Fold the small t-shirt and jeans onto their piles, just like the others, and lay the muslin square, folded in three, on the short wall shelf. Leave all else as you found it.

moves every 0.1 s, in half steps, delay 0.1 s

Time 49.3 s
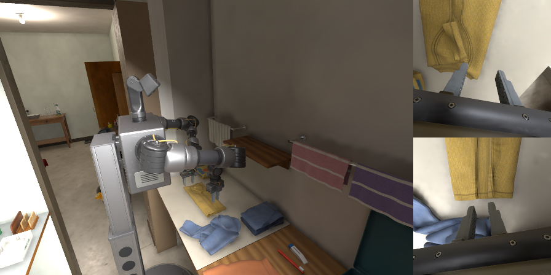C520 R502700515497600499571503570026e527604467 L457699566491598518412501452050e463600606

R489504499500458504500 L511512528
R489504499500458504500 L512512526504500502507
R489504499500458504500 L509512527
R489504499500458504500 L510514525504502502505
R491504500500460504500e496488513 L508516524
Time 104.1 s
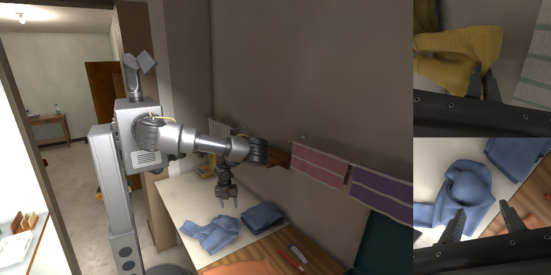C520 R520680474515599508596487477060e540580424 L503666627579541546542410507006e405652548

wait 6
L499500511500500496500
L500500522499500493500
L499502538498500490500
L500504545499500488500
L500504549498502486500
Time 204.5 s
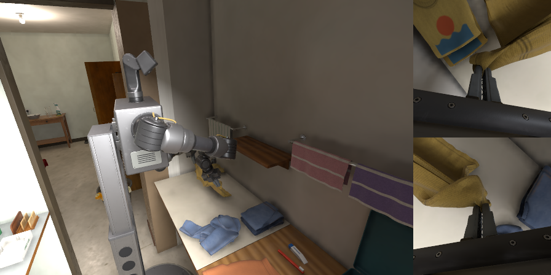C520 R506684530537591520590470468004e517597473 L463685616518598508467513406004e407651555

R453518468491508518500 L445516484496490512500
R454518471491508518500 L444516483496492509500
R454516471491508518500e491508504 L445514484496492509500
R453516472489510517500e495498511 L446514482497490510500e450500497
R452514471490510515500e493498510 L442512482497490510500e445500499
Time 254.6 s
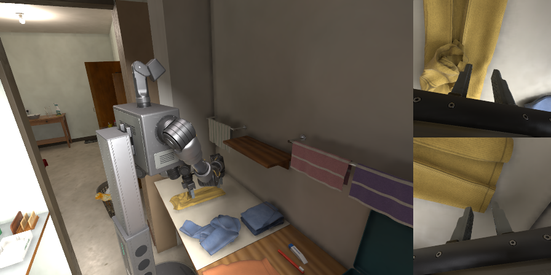C520 R513707566509599506555490583033e493643488 L464706538513599506545500411035e383659553

R502502492504522509500
Re504498500
R500500500500502500504
R502500496500510504500e508498502
R503500490502522510500
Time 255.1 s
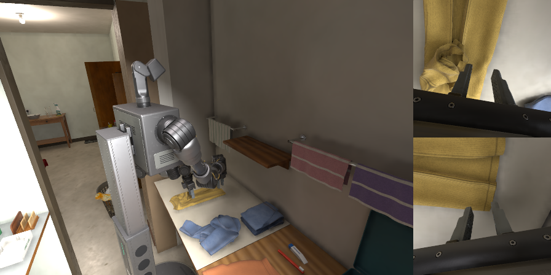C520 R513707565505600507566491574036e493644487 L464706538513599506545500411035e383659553

R504500488504528511500
R504502488504528511500e493504492
R502502492503518508500e504498497
R502500496e513494502
R500500500500502500503e514494503
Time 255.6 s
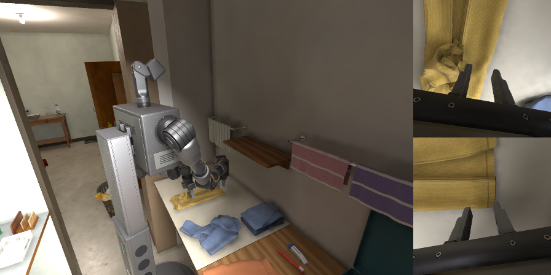C520 R513707563499600509580495560037e492644486 L464706538513599506545500411035e383659553

R504498497501508503500e509498500
R504500493502516505500
R503500490503520508497
R500500491503518508500
R503500495501516507500
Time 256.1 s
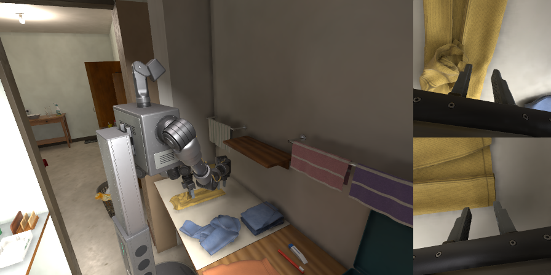C520 R514707561496599511586498551035e492645485 L464706538513599506545500411035e383659553

R502500496502512505500
R501500498501508503500
hold
hold
R500500500 L500500509500504500500
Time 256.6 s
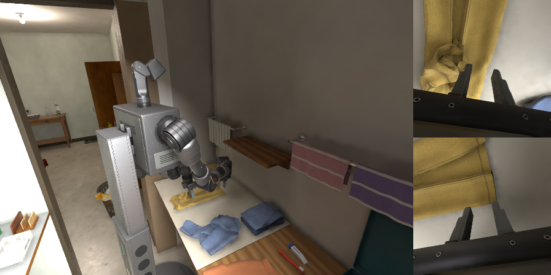C520 R514707561494599512589500545035e491646485 L464706538513599506545500411035e383659553

L501498521501510503500
R500502500 L502498532501516503500
R500502500 L503496539502520501500
R502502501 L502496546504524502500
R502502501 L501496552504526502500
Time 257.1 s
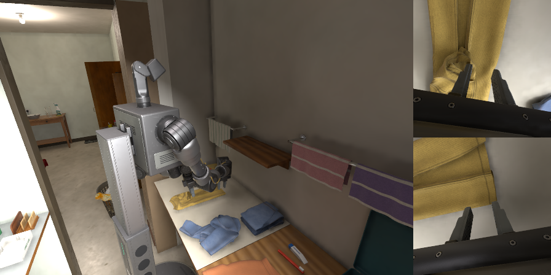C520 R515708561494599512589500545035e491646485 L465706544512599506534501406035e381659549

L504498555503528504500
R500504500 L504500555503530504500
R500504500 L507498553504532504500
R500504500 L509498554505532503500
R500504500 L513498551503534504500
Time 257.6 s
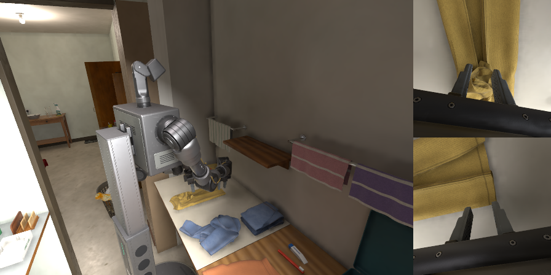C520 R515708561494599512589500545035e492645485 L466705558511599505509504401035e384660545

L514500547503534504500
R503504499 L520498541503532504500
R503504499 L522498536504530502500
L527498531503532504500
R500504500 L533502528503534504500
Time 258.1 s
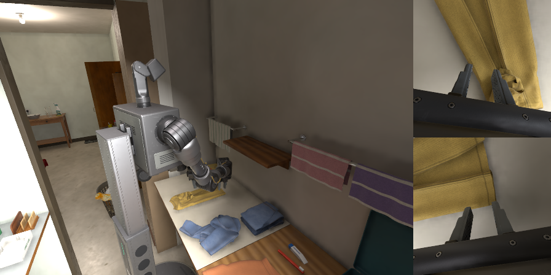C520 R515709561494599512589500545035e493645485 L470705568510599504481506402035e392660543

R500506500 L538506528503534504500
R502506501500500500503 L541508529501536503503
R502506501 L545510531501538503500
R501506503 L549510531498540504495
R499506502 L552512530498542504500
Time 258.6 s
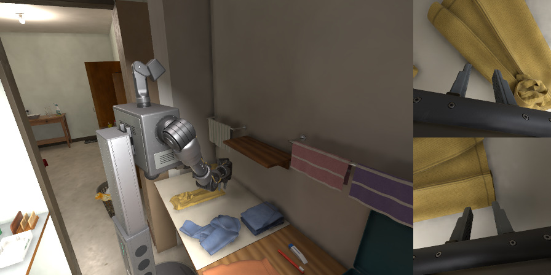C520 R515711561494599512589500545038e493645485 L481707576507600502449505414038e405657546

R501506503500500500494 L550512529498540504494
R502506501 L549514531501540503500
R501506503 L549512531499538502500
R501506503 L547512528498536504500
R501506503 L542512523498534504500
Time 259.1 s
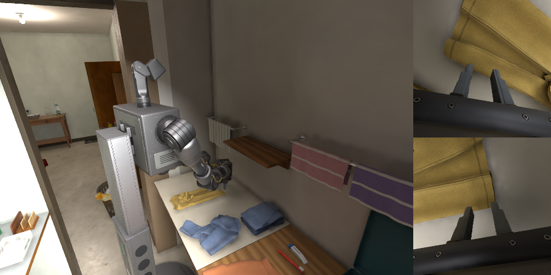C520 R515712562494599512589500545032e494644485 L492710583505600499425503434032e420652553

R500506500 L538512521499530502500
R500504500 L535510520499526502503
R500502500500500500503 L528508516499522502500
R500502500 L521506513500516500500
L511502505500508500500
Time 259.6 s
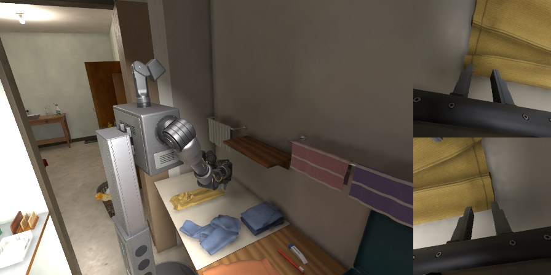C520 R516713562494599512589500545033e495644486 L501713588501600497412500453035e430646561

R500500500500500500496 L504500502500504500495
hold
hold
hold
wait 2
R499506502 L500506500
